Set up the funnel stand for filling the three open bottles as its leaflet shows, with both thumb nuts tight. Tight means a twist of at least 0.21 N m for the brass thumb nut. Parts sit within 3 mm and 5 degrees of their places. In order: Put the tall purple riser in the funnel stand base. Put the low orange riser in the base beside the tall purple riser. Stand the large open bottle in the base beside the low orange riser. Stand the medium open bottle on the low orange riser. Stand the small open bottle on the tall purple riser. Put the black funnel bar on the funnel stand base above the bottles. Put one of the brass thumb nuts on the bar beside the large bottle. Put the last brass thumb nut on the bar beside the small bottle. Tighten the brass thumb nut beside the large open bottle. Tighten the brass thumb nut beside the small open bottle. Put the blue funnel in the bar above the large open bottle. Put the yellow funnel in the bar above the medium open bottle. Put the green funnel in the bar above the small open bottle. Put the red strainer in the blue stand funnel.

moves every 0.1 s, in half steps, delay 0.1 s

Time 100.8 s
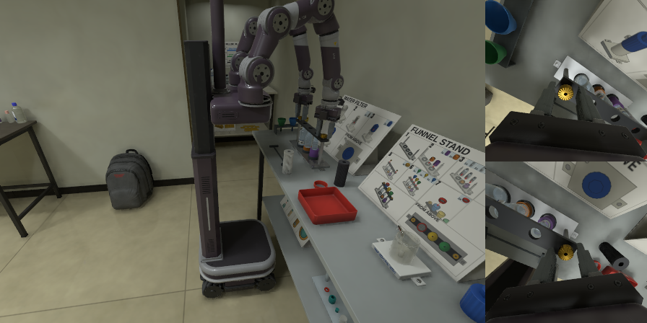C527 R594594495500600500582500443040e566474486 L583595564500600500562500422041e554474564

R500498500500390500500 L497498499499390498500
R499498498500390500500 L497498499500390500500
R497496499500390500500 L497498499500390500500
R497498499500390500500 L498498501500390500500
R498498501500390500500 L498498501500390500500
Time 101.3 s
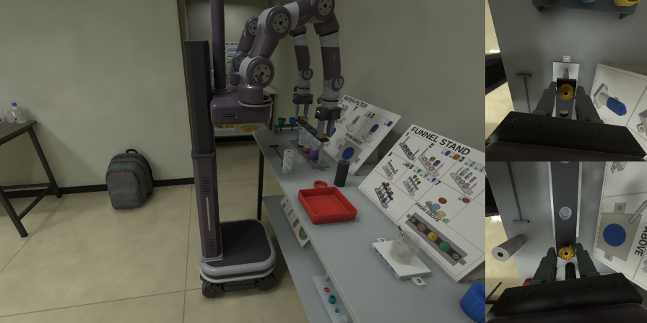C527 R594594495500600500595500533038e566473486 L583595564500600500600500505038e554473564

R498500501500392500500 L497498499500390500500
R498500501500392500500 L497498499500392500500
R497500499500390500500 L497498499500390500500
R497498499500390500500 L499498498500390500500
R497498499500390500500 L497500499500392500500
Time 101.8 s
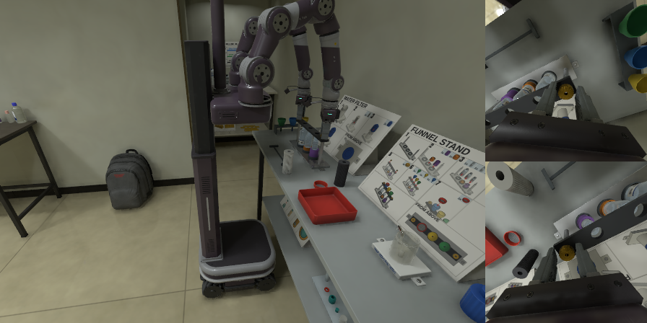C527 R594595495500600500509500600038e566474486 L583594564500600500536500593038e554473564

R500498500500390500500 L497500499500390500500
R500498500500392500500 L497498499500390500500
R497498499499392498500 L499498498499390498500
R497498499499390498500 L499498498499390498500
R497498499500390500500 L497500499500390500500
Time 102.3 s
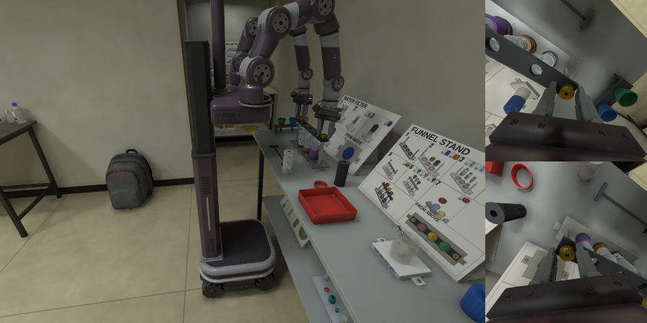C527 R594594495500600500425500567038e566474486 L583595564500600500446500584038e554473564

R498500501500390500500 L497500499500392500500
R500500500500390500500 L499500498500392500500
R499498498499392498500 L498498501500390500500
R497498499499392498500 L498498501499390498500
R497498499500390500500 L496498500499390498500
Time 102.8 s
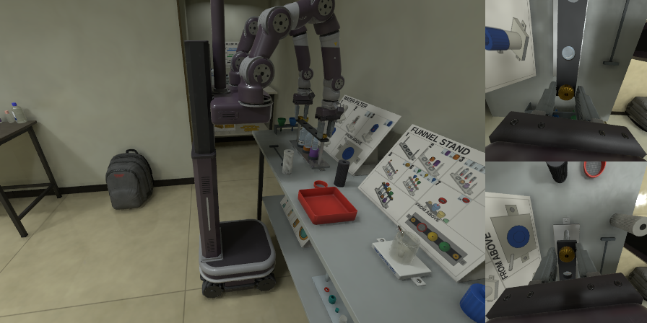C527 R594594495500600500409500459038e566474486 L583595564500600500401500486038e554474564

R497498499500390500500 L496498500500390500500
R499498498500390500500 L497498499500390500500
R499498498500406500482 L500500500500406500482
R497498499500484500500 L500500500500484500500
R497498502500566500500 L499498498502566499500
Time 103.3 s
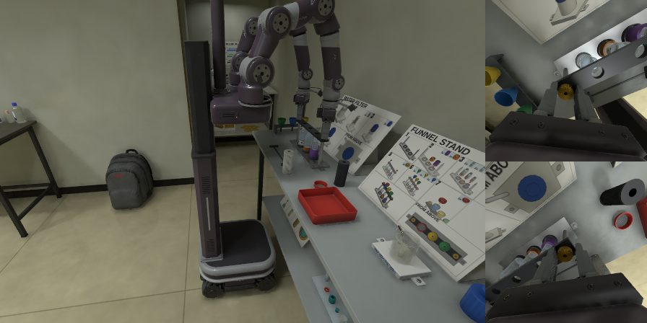C527 R594594495500600500475500403037e566474486 L582595564500600500450500414034e554474564

R495498498500604500500 L499498498502604499500
R495498498500612500500 L499498498500612500500
R496498500500614500500 L499498498500614500500
R497500499500614500490 L499496498500612500490
R497500499500612500500 L497496499500610500500
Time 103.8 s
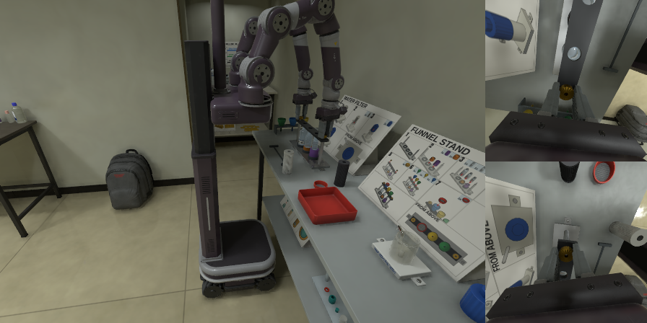C527 R594594495500600500407500464027e566474486 L583595564500600500400500492027e554474564

R498500501500610500500 L497496499500610500500
R500500500500610500500 L500496500500610500500
R500500500500610500500 L500496500500610500500
R500500500500610500500 L500496500501610502500
R502500499502610499500 L500498500501610502500
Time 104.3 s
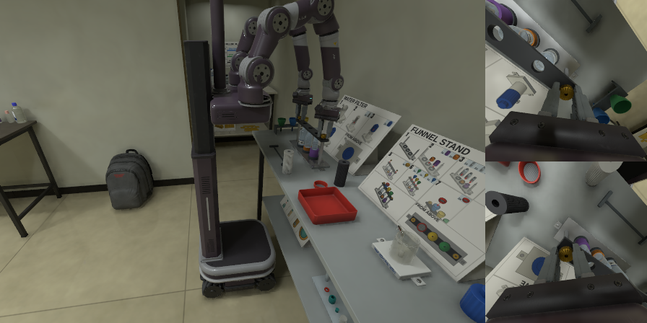C527 R593594495500600499423500563027e566474486 L582595564500600500443500582027e554474564

R502500499502610499500 L500498500500610500500
R503500498500610500500 L500498500502610499500
R503500498500610500500 L500498500502610499500
R503500498499610498500 L499496498500610500500
R503500498499610498500 L499496498500610500500
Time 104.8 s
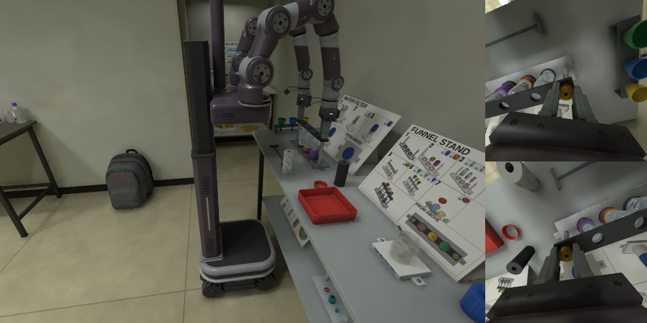C527 R593594495499600500516500599027e566474486 L582595564500600500542500591027e554474564

R503500498501610497500 L499498498502612499500
R502500496501610497500 L499498498502610499500
R500500496499610498500 L499498498500610500500
R500500496499610498500 L499498498500610500500
R500500496499610498500 L499498498500610500500
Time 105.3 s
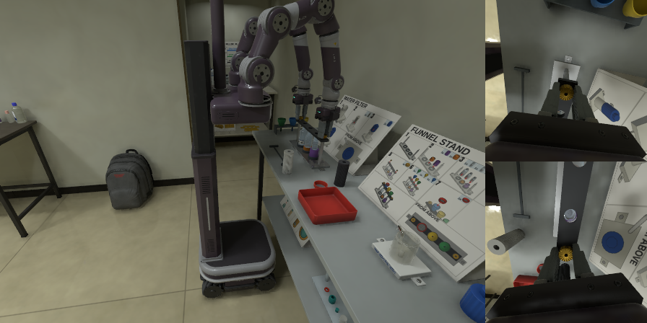C527 R594595495500600500593500536027e566474486 L583595564500600500600500508027e554474564

R500500496500610500500 L499498498500610500500
R500500496500610500500 L499498498500610500500
R500500496499610498500 L497498499500610500500
R499500494497602499500 L497498499500602500500
R499500494498564501500 L497498499500564500500
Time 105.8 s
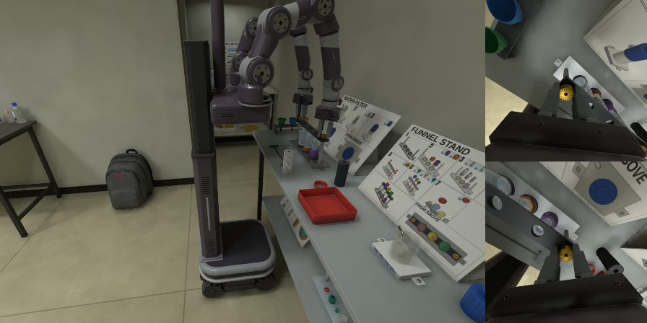C527 R594595495500600501584500445027e566474486 L583595564500600500565500424027e554474564

hold
hold
R499500494499500498500
hold
hold
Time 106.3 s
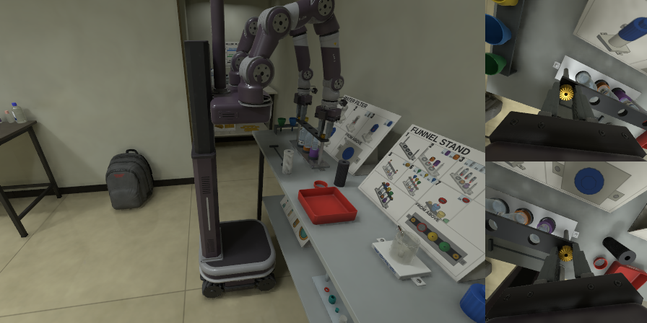C527 R594595495500600501565500424027e566474486 L583595564500600500541500409027e554474564

R499498498500500500500
hold
hold
hold
R497498499500500500500
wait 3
R497498499500490500514 L497498499500492500514
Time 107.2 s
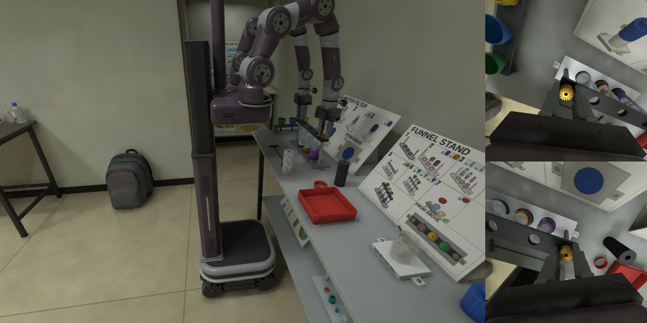C527 R594595495500600501564500423027e566474486 L583595564500600500541500409027e554474564

R499500498500452500511 L497498499500454500511
R498500497500410500500 L499498498500412500500
R498498497499392498500 L499498498500394500500
R499498498499390498500 L497498499500390500500
R498498501500390500500 L498498501502390499500
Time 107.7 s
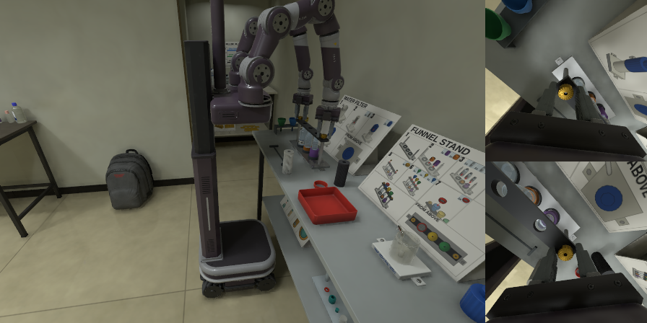C527 R594595495500600500595500470038e566474486 L583595564500600500583500444038e554474564

R498498501500390500500 L498500501500390500500
R498498501500390500500 L499500498500390500500
R497498499498390501500 L499498498500390500500
R497498499500392500500 L498498501500392500500
R497498499500392500500 L498498501500390500500
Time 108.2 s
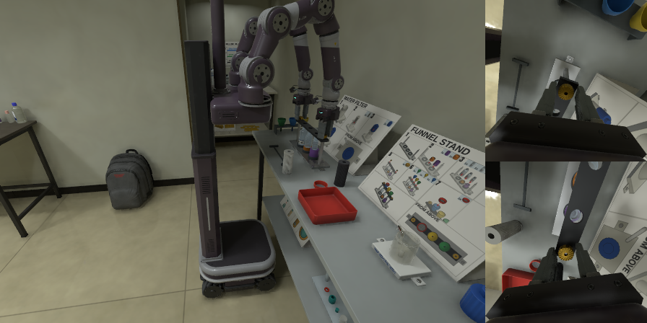C527 R594595495500600500580500559038e566474486 L583595564500600500594500535038e554474564

R496498498500390500500 L497498499500390500500
R499498498500390500500 L497498499500390500500
R499500498500390500500 L497498499500390500500
R497500499500390500500 L498498501500390500500
R498498501500390500500 L498500501499390498500
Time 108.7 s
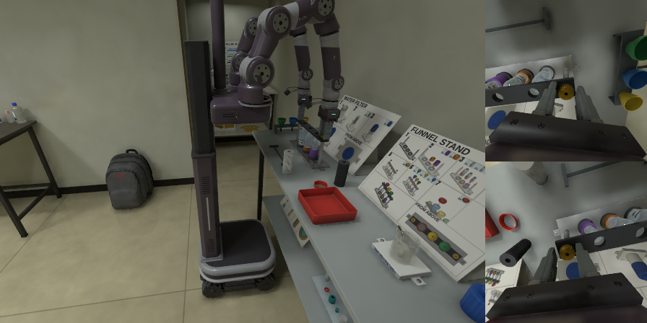C527 R594595495500600500479500598038e566474486 L583595564500600500507500600038e554474564

R498498501499390498500 L499500498499390498500
R498500501499390498500 L499498498500390500500
R498500501500390500500 L497496499500390500500
R500498500500390500500 L497496499500392500500
R499498498500390500500 L497498499500392500500
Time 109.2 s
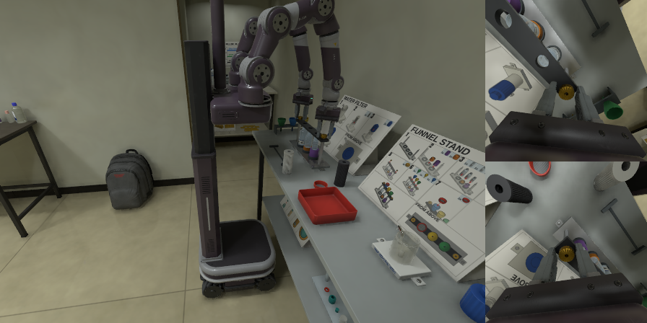C527 R594595495500600500405500531038e566474486 L583595564500600500417500556038e554474564

R497498499500390500500 L498498501499390498500
R497498499499390498500 L498498501499390498500
R497498499499392498500 L497498499500390500500
R497498499500392500500 L497498499500390500500
R498498501500390500500 L499500498500390500500
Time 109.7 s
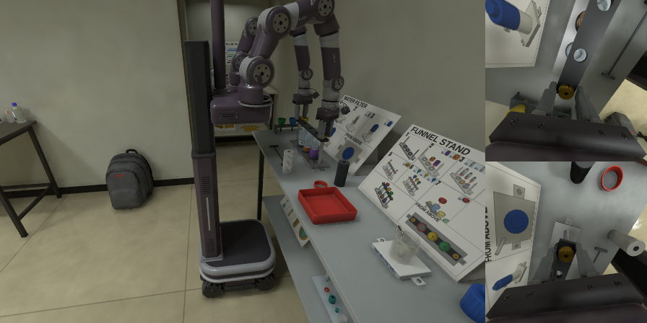C527 R594595495500600500426500433038e566474486 L583595564500600500410500456038e554474564

R498498501500404500482 L497500499500406500482
R499498498500482500500 L497498499500482500500
R499498498500566500500 L498498501500566500500
R498498497500604500500 L497498499502604499500
R496498498500612500500 L497498499502612499500
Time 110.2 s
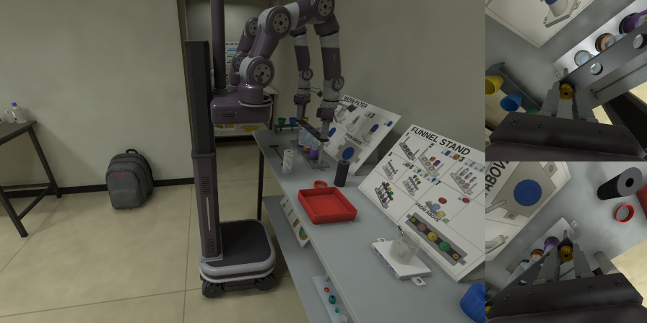C527 R594595495500600500464500407027e566474486 L583595564500600500439500420027e554474564

R496498498499614498500 L497498499500612500500
R496498498499612498490 L497500499500612500490
R497498499500610500500 L497500499500610500500
R497498499500610500500 L497500499500610500500
R499498498500610500500 L497500499501610502500
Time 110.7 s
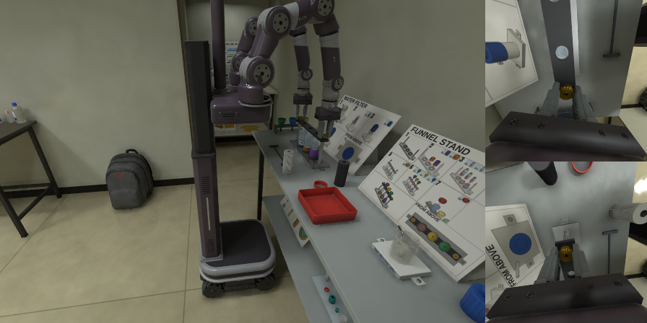C527 R594595495500600500400500495027e566474486 L583595564500600500403500523027e554474564

R499500498502610499500 L497500499501610502500
R499500498502610499500 L497498499500610500500
R501500497500612500500 L497498499500610500500
R501502497500610500500 L497498499500610500500
R502502499500610500500 L497498499500610500500
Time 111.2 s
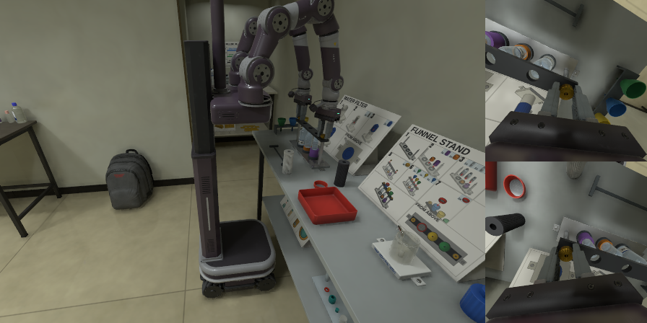C527 R593595495500600500446500584027e566474486 L583595564500600500472500596027e554474564

R501502497500610500500 L497498499502610499500
R501502497499610498500 L497498499502610499500
R501502497499610498500 L497500499503610501500
R499500498501610497500 L497500499503610501500
R500502496502610499500 L498500501501610502500
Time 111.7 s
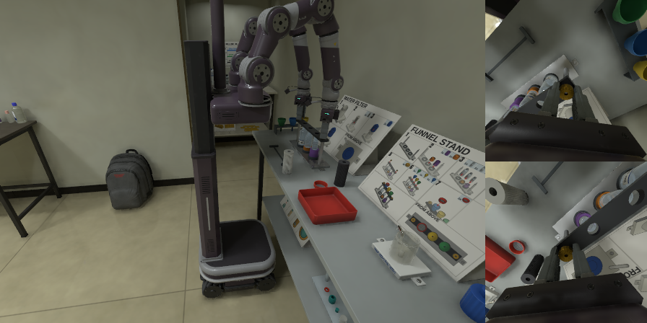C527 R593595495500600500546501589027e566474487 L583595564500600500569500573027e554474564

R500502496500610500500 L498500501500610500500
R500500496500610500500 L498500501500610500500
R498500497499610498500 L497500499502610499500
R498500497499610498500 L497500499502610499500
R498500497500610500500 L497500499500610500500
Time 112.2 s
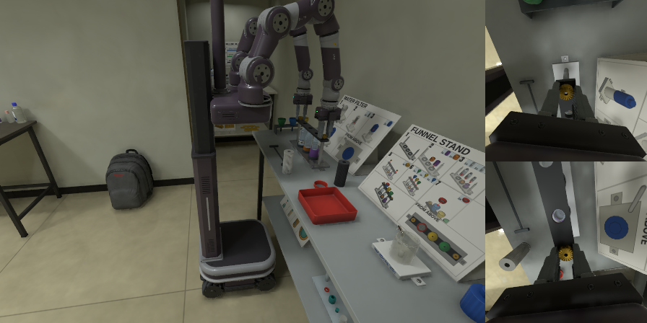C527 R594595495500600501599500515027e566474486 L583595564500600500599500487027e554474564

R498502497500610500500 L497500499500610500500
R498502497500602500500 L497500499500602500500
R498502497500564500500 L497500499500564500500
R498502497500522500500
hold
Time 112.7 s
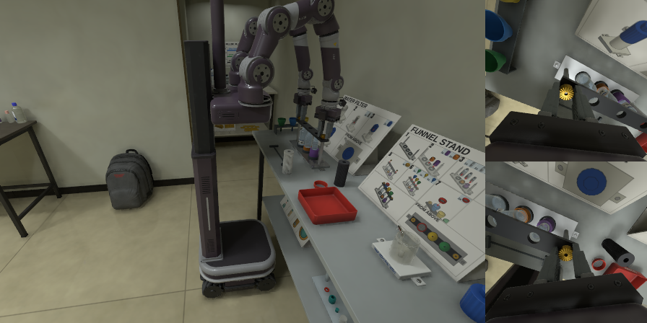C527 R594595495500600500566500425027e566474486 L583595564500600500542500409027e555474564

L497500499500500500500
hold
hold
R499498498500500500500
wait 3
R497498499500500500500
hold
hold
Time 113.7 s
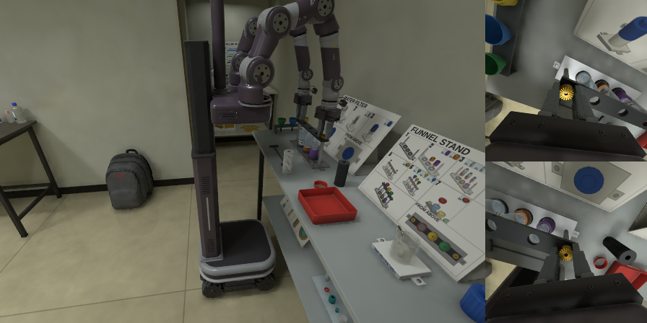C527 R594595495500600500564500423027e566474486 L583595564500600500541500409027e555474564

hold
R497498499500492500514 L497500499500492500515
R499500498500452500511 L497498499500452500511
R499500498500410500500 L498498501500412500500
R499498498500392500500 L500498500500394500500
R499498498500390500500 L499498498500390500500
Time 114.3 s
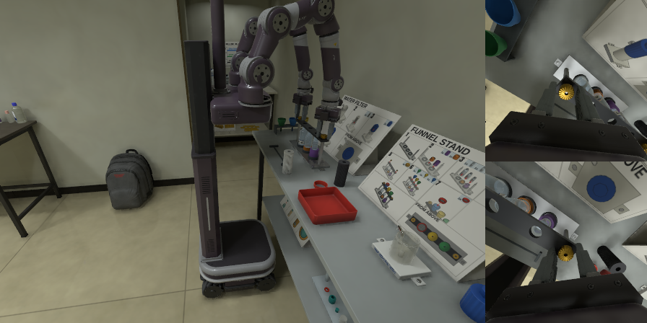C527 R594595495500600500581500441038e566474486 L582595564500600500562500421038e554474564

R499498498500390500500 L499498498500390500500
R497500499500390500500 L497500499500390500500
R497498499500390500500 L498500501500390500500
R497498499500390500500 L497498499500390500500
R498498501500390500500 L497498499500390500500
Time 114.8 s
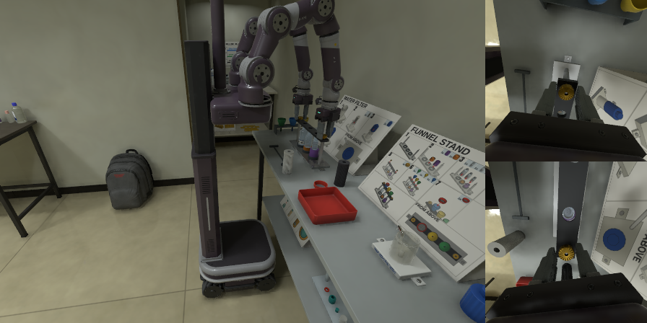C527 R594595495500600500591500541038e566474486 L582595564500600500599500514038e555474564

R498498501500390500500 L497498499500390500500
R497498499500390500500 L497498499500390500500
R497498499500390500500 L497498499500390500500
R499498498500392500500 L497498499500390500500
R500500500500390500500 L499498498500390500500
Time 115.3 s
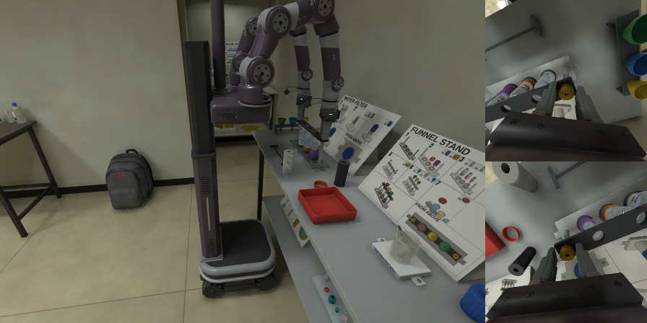C527 R594595495500600500500500600038e566474486 L582595564500600500528500596038e554474564

R500500500500390500500 L499498498500390500500
R499500498500390500500 L500498500500390500500
R499498498500390500500 L498498501500390500500
R499498498499390498500 L497500499499390498500
R500498500499390498500 L497500499499390498500
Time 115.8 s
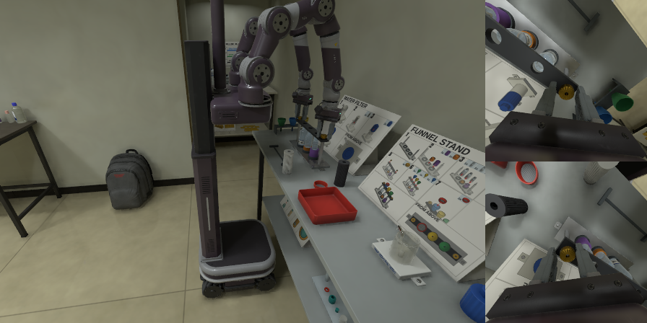C527 R594595495500600500413500550038e566474486 L583595564500600500430500572038e554474564

R497498499500390500500 L498498501500390500500
R497498499500390500500 L498498501500390500500
R497500499500390500500 L498498501500390500500
R498500501500390500500 L497498499500390500500
R497498502500392500500 L497500499500390500500
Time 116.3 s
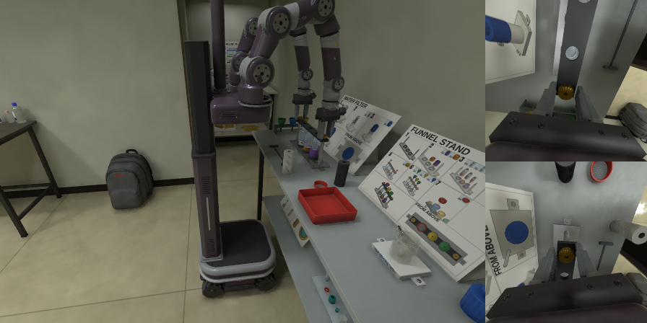C527 R594595494500600500414500450038e566474486 L582595564500600500403500476038e554474564

R496498500500390500500 L497500499500390500500
R496498500500404500482 L498498501501406497482
R497498499500484500500 L500498500501484497500
R496498498500566500500 L499500498500566500500
R496498498500604500500 L499500498500604500500
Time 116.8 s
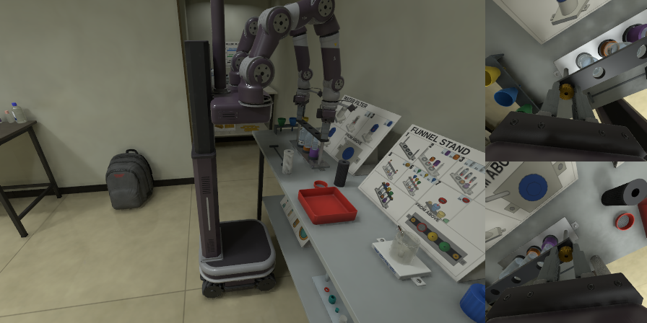C527 R594595495500600500471500404027e566474486 L582595564500600500446500416027e554474564

R496498498500614500500 L499498498500612500500
R496498498500612500490 L499500498500612500490
R497498499500610500500 L499500498500610500500
R497498499500610500500 L499500498500610500500
R497498499500610500500 L498500497500610500500
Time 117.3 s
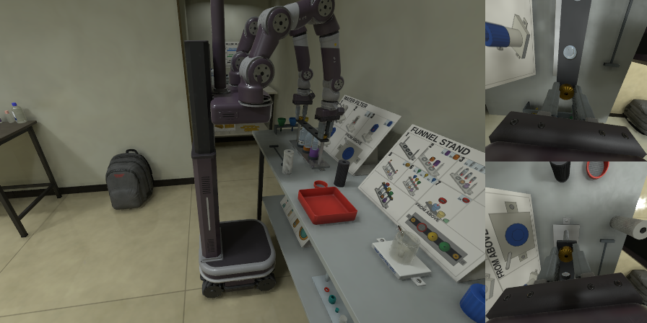C527 R594595495500600500403500474027e566474486 L583595564500600500400500503027e554474564

R499498498500610500500 L499500498500610500500
R499498498500610500500 L499500498500610500500
R499498498500610500500 L496500498500610500500
R499498498500610500500 L496500498500610500500
R501498497500610500500 L496500498500610500500
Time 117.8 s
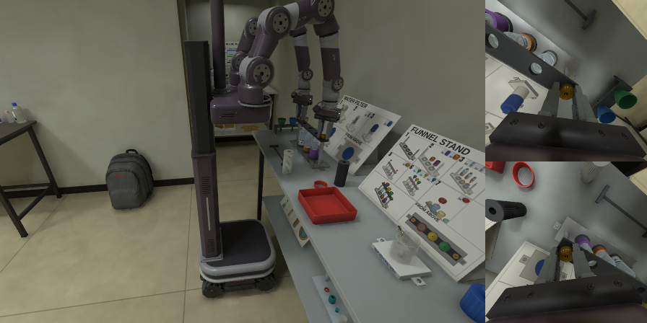C527 R593595495500600500423500563027e566474486 L583595564500600500443500582027e555474564

R501498497502610499500 L495500498500610500500
R501498497501610497500 L495500498500610500500
R502498496499610498500 L495500498500610500500
R502498496500610500500 L495500498503610501500
R500498496500610500500 L496500500503610501500
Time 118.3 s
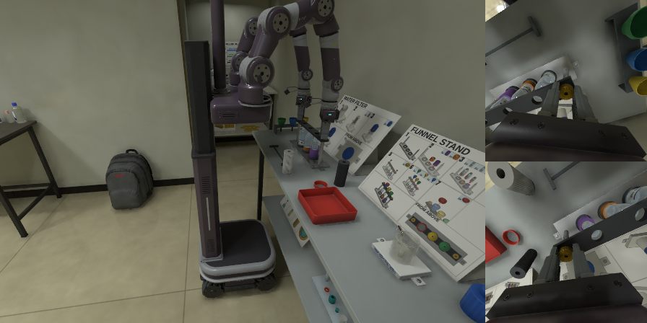C527 R593595495500600500526500597027e566474486 L583595564501600499552500585027e554474564

R501498497499610498500 L496500500501610502500
R502498496499610498500 L497500499500610500500
R502498495499610498500 L497500499500610500500
R502498495499610498500 L497500499500610500500
R502498495500610500500 L498500501502610499500
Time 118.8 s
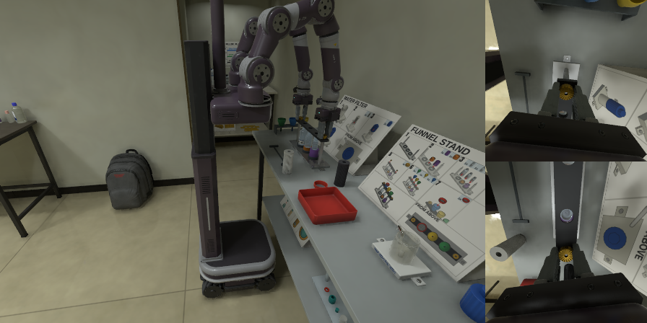C527 R594595495500600500593500536027e566475486 L583595564500600500600500508027e555474564

R502498495500610500500 L500498500502610499500
R499500494499610498500 L500500500502610499500
R499500494497602499500 L497500499502602499500
R499500494498564501500 L497500499500564500500
hold
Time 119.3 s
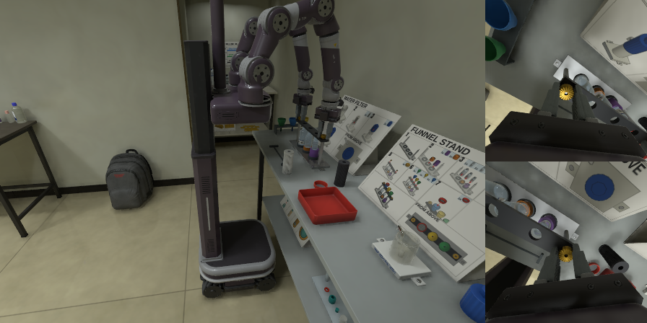C527 R594595495500600501578500438027e566475486 L582595564500600500557500418027e555474564

hold
hold
R499498498500500500500
hold
hold
hold
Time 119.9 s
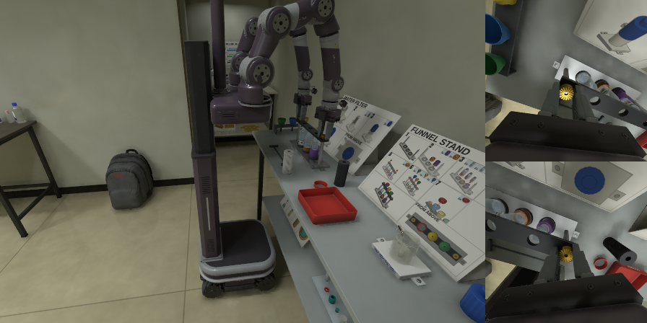C527 R594595495500600500565500424027e566475486 L582595564500600500541499409027e555474564

R497498499500500500500
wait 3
R498500497500452500514 L497500499502454499514
R498500497500404500511 L497500499502406499511
R498498497500390500500 L499498498500390500500
R499498498500390500500 L500496500500390500500
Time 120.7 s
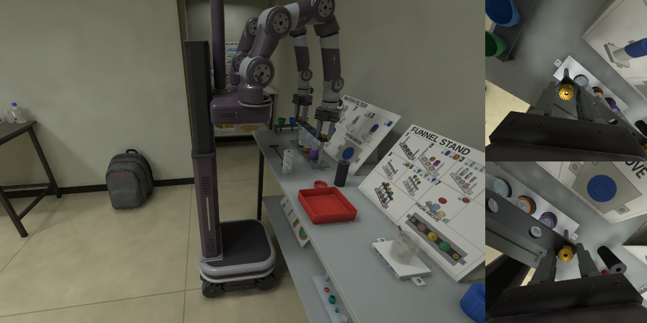C527 R594596495500600500587500451037e566475486 L582596564500600500569500428039e555474564

R497498499500390500500 L500498500500390500500
R497498499500390500500 L497498499500390500500
R498498501500390500500 L497498499500390500500
R498498501500390500500 L497498499500390500500
R498500501500390500500 L498500501500390500500
